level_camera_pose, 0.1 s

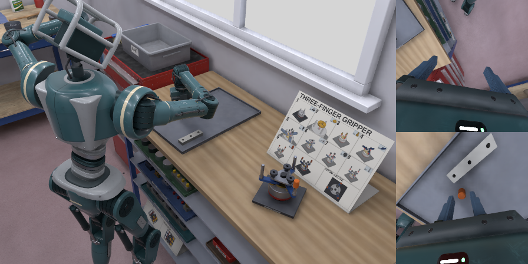R -84 974 1488, 0 100 0, 98 0 22, 36. L -494 726 1477, 0 100 0, -100 0 3, 110. Base. Camera 1023, -1 60 80, 100 1 0
R479744622500600500598500522036 L376681619500600500400500503110 B500500500

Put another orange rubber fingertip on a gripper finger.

R479745622
